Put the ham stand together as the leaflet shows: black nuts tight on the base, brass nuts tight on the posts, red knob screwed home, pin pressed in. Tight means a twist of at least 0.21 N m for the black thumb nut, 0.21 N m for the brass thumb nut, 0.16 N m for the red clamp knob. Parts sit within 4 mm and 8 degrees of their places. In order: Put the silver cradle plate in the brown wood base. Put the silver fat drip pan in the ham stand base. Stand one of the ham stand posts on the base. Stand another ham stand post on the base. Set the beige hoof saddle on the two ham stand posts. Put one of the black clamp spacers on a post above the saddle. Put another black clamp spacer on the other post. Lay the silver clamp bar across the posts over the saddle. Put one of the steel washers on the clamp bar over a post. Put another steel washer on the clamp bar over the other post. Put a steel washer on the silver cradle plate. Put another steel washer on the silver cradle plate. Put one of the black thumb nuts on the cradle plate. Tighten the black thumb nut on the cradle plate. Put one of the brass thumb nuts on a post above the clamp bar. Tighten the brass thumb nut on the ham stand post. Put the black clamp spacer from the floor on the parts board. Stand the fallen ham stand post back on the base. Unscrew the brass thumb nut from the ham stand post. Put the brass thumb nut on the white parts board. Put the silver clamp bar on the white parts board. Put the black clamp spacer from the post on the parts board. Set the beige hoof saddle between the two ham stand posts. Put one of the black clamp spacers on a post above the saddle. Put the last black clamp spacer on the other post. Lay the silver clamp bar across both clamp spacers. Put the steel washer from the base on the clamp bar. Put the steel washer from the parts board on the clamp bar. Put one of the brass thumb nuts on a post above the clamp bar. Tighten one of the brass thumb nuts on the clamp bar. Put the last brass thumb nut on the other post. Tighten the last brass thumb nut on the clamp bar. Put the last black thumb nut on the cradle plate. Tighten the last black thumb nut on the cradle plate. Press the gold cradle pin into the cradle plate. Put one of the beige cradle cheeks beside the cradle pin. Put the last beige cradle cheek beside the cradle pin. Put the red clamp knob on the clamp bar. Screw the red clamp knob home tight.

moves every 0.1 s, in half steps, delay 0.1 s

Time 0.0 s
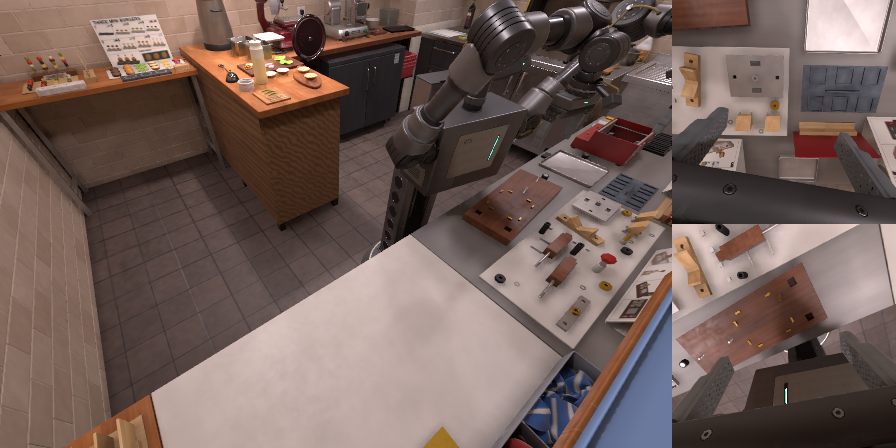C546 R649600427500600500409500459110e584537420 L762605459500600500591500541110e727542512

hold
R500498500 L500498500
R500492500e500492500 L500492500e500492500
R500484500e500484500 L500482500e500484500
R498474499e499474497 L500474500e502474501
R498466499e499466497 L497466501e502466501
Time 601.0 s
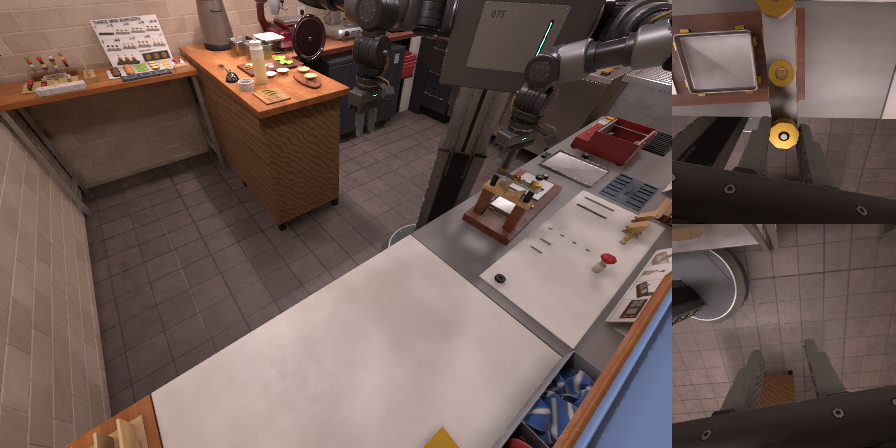C546 R522604448500600500428500431042e486521494 L629628435500600500405500469026e662529394

L500500500500624500500
L500500500500624500500e499496502
L500500500500626500500
L502500501500626500500
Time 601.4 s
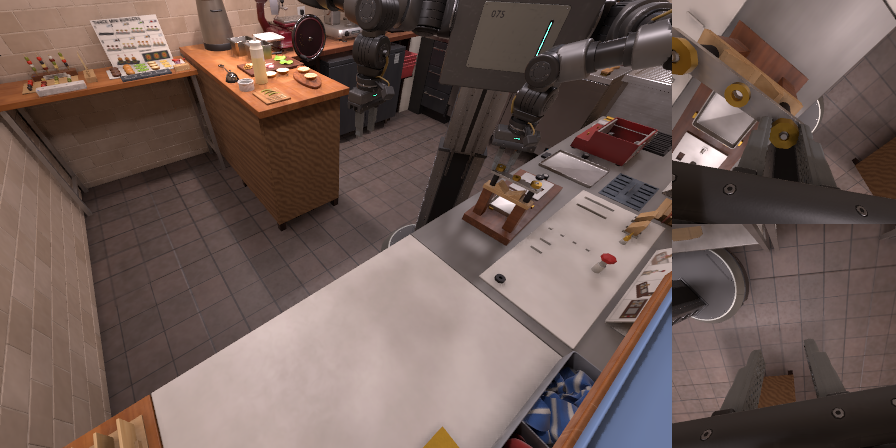C546 R521604448500600500428500431042e486521494 L629628435499600500413500549026e663529394

L502500501500626500500
L500500500500626500500e497496503
L500500500500624500500
L500500500500624500500
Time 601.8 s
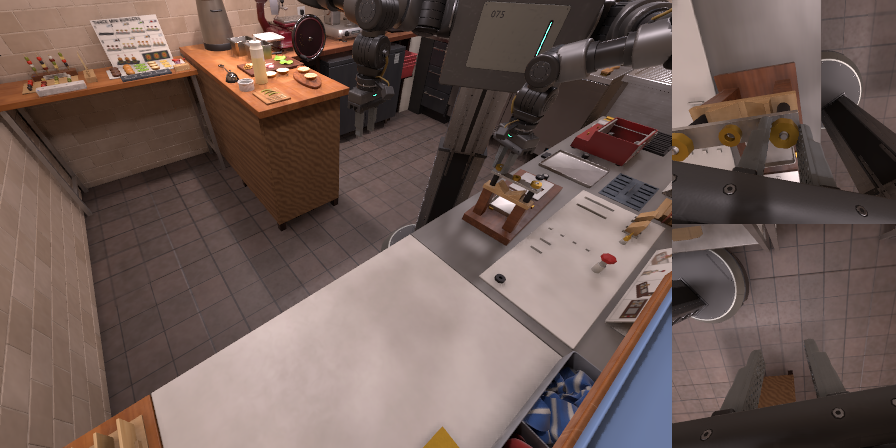C546 R521604448500600500428500431042e486521495 L629628435499600500480500598026e662528394

L502500501500624500500
L502500501500624500500e497496503
L502500501500626500500
L500500500500626500500
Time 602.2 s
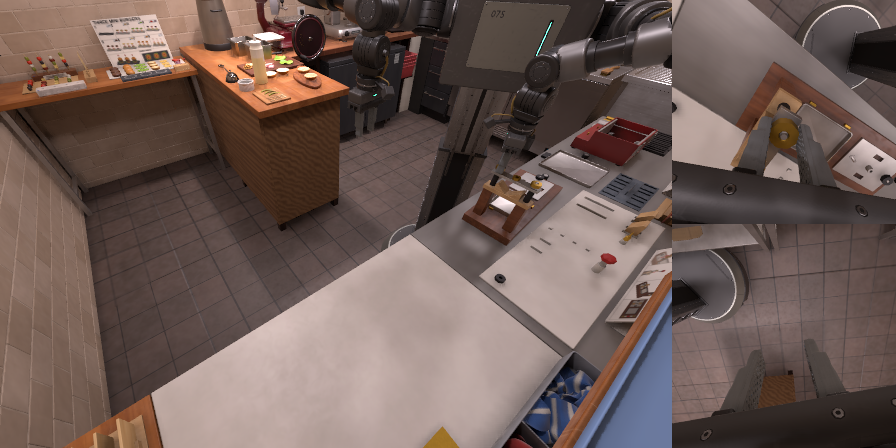C546 R521604448500600500428500431042e486521494 L629628435500600500558500581026e662528394

L500500500500626500500
L500500500500624500500e497496503
L500500500500626500500
L500500500500616500500
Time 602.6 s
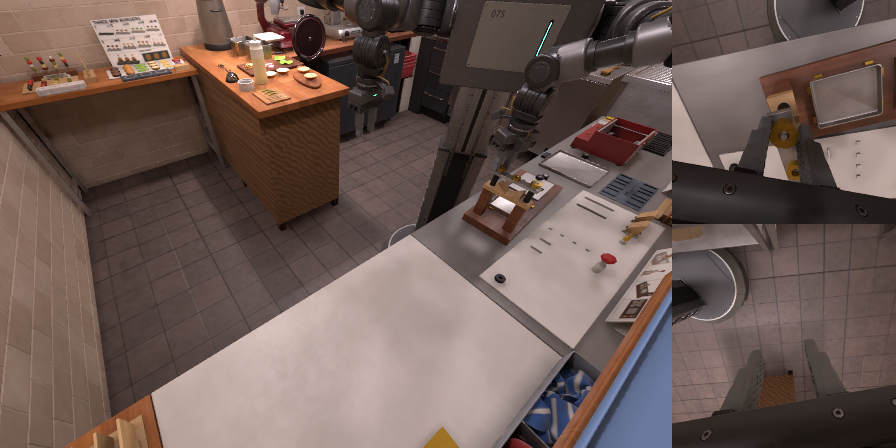C546 R521604448500600500428500431042e486521494 L629628435500600500599500510026e662527395

L500500500500578500500
hold
L500500500499508502500
hold
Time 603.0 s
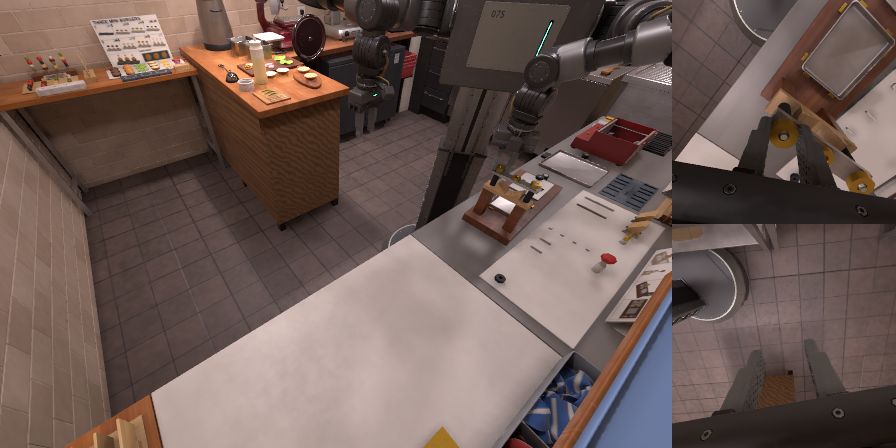C546 R521604448500600500428500431042e486521494 L629628435500600500590500457026e662527395

hold
L500500500
L500500500500500500514
L500500500500500500510
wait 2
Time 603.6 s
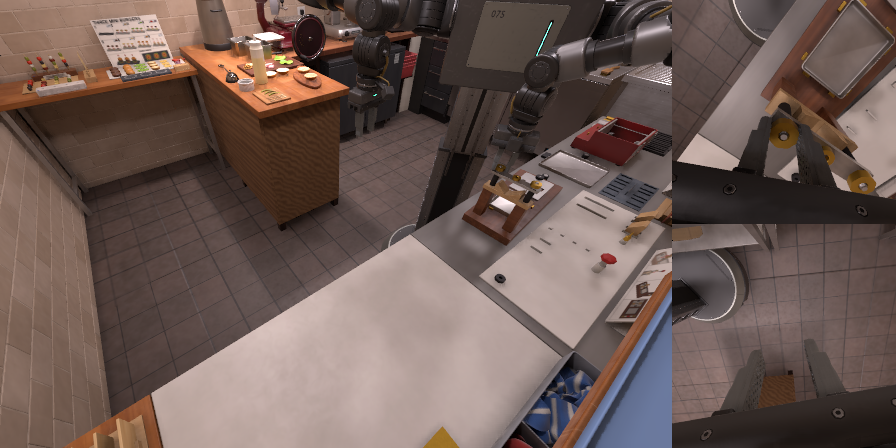C546 R521604448500600500428500431042e486521494 L629628435500600500590500456026e662527395

hold
hold
L500500500500474500500
L500500500500430500500e500498500
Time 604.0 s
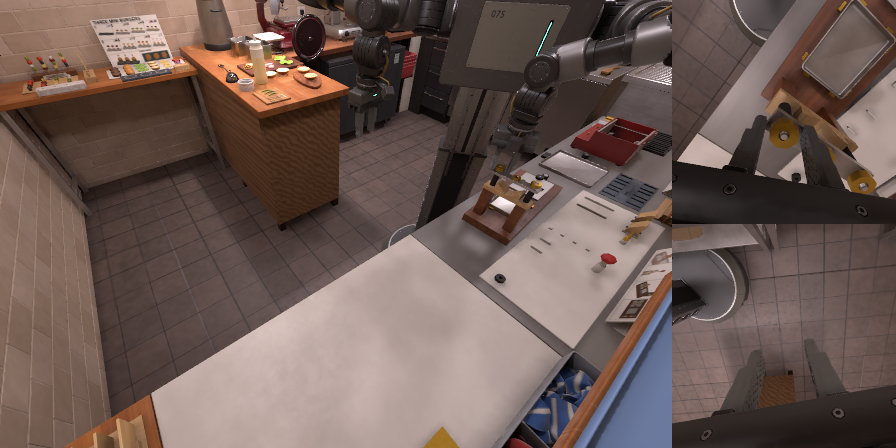C546 R521604448500600500428500431042e486521494 L629628435500600500590500457036e662527395

L500500500500394500500
L502500501500380500500
L502500501500376500500e500500500
L502500501500374500500
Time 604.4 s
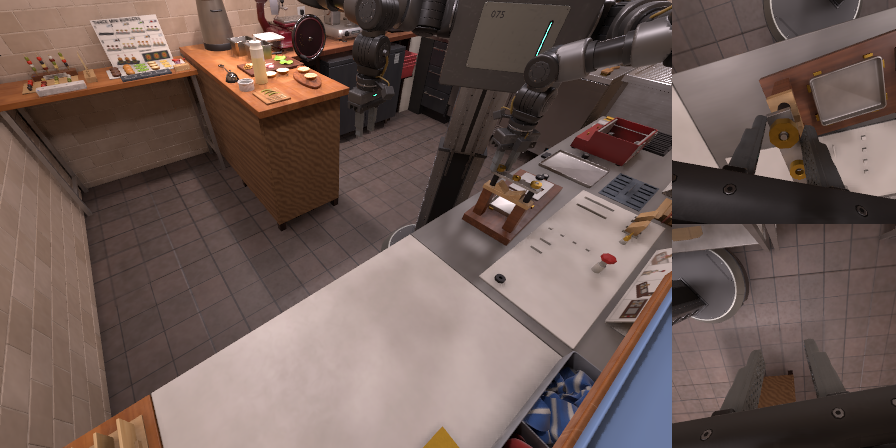C546 R521604448500600500428500431042e486521495 L629628435500600500597500524036e662528395

L500498500499376502500
L500500500499378502500
L500500500500376500500e501500498
L500500500500376500500
